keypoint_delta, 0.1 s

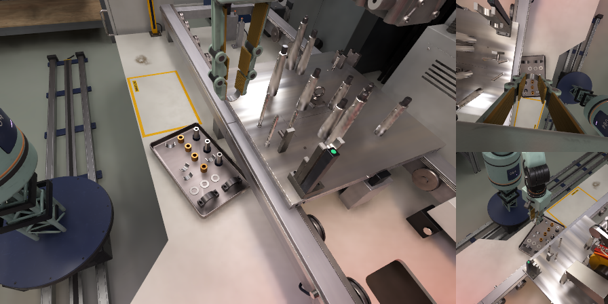R 34 287 399, -1 100 0, -89 -1 -45, 35. Base. Camera 727, 7 79 61, 100 -9 0

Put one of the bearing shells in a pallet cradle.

R535482482498500497505500502
